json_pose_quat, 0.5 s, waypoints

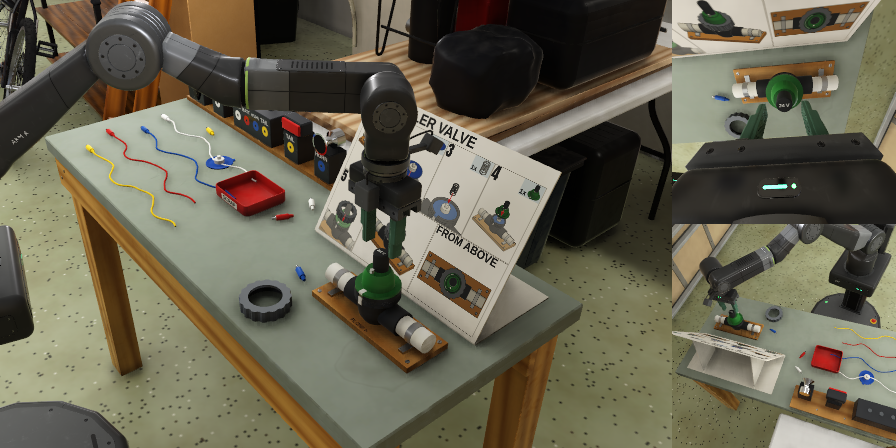R 693 -378 160, 0 0 -100, 23 -97 0, 49. Camera 245 -1141 770, 36 75 -55, 90 -44 0
{"arm": {"position": [0.693, -0.378, 0.160], "rotation": [0.002, -0.993, -0.114, 0.000], "gripper": 0.049}}

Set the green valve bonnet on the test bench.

{"arm": {"position": [0.694, -0.377, 0.123], "gripper": 0.041}}
